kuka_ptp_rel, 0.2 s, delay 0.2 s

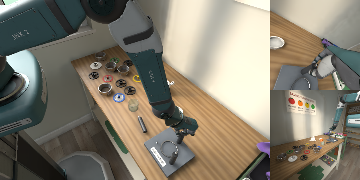R joints 25 61 101 -19 0, 588 -226 103, 0 0 -100, 91 -42 0, 8, tips 13 30 124, 17 62 126, 7 45 70. Torso joints 823. Camera 259 -436 718, 30 62 -72, 90 -43 0

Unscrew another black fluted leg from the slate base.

GRIP(15.3)
SET_thumb({thumb_x 2.3, thumb_y -1.1, thumb_z 0.1})
SET_index({index_x -2.1, index_y 0.0, index_z -0.1})
